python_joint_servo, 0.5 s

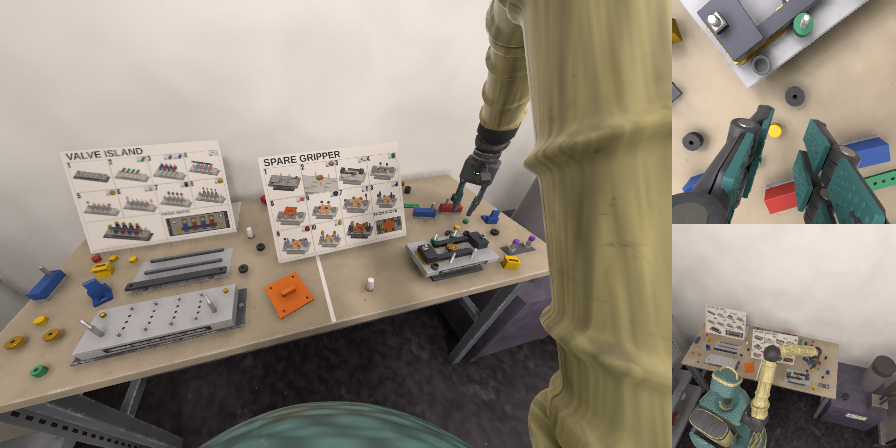R joints 146 -9 -28 102 28 -55 0, 718 -390 114, -1 0 -100, 61 80 0, 30. Torso joints 502. Base. Camera 136 1 502, 78 1 -63, 1 -100 0
arm.servo_j([2.549, -0.158, -0.496, 1.774, 0.487, -0.954, -0.001])
arm.gripper.move(0.030)
torso.move(0.502)
base.move(0.000, 0.000, 0.000)

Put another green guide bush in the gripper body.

arm.servo_j([2.362, -0.134, -0.671, 1.578, 0.621, -1.050, 0.475])
